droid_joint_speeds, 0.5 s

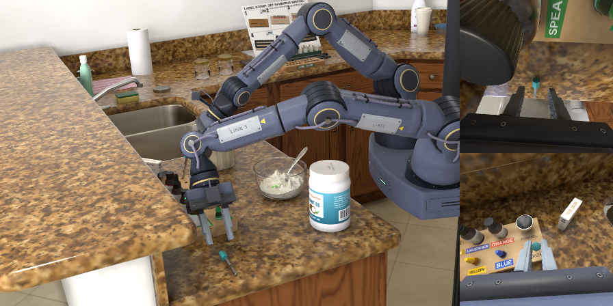R joints -23 54 -16 75 -32 14 30, 717 -60 110, 68 11 -72, 17 -99 0, 14. L joints 2 72 3 34 -56 89 -64, 649 345 46, -16 55 -82, -96 -28 0, 40. Torso joints 584. Base. Camera 650 1558 732, -3 -93 -37, -100 6 -7

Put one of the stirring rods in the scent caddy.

[0.22, 0.09, 0.38, -0.35, -0.05, 0.49, -0.17, 1.00, 0.00, 0.00, 0.00, 0.00, 0.00, 0.00, 0.00, 0.63, -0.001, 0.000, 0.000, 0.000]
